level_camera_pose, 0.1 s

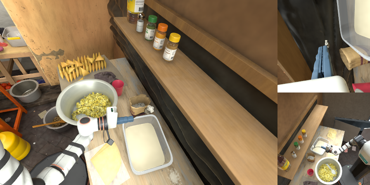R 29 563 304, 96 6 26, -6 100 -3, 0. Camera 775, 9 76 65, 99 -12 0
R507641326596506526494600497000

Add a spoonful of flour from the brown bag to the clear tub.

R506641321598511515490599496000
